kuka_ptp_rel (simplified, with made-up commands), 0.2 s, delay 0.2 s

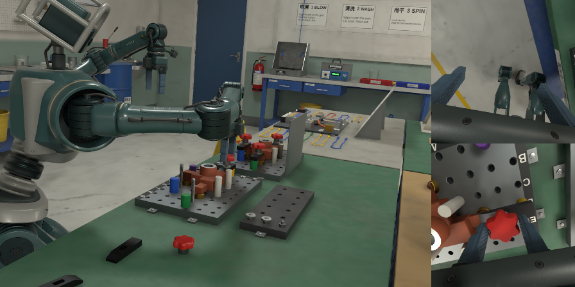R joints 93 37 -84 88 -88 97 109, 509 -175 98, 0 0 -100, 84 54 0, 47. L joints 111 46 -78 97 -70 115 -123, 425 225 265, 0 0 -100, 0 -100 0, 110. Torso joints 278. Base. Camera -242 -1299 467, 52 82 -24, 85 -52 7

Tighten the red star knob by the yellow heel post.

R: PTP_REL {A1 0.09, A2 -0.03, A3 0.01, A4 -0.01, A5 0.06, A6 0.10, A7 8.03}
R: GRIP(37.8)
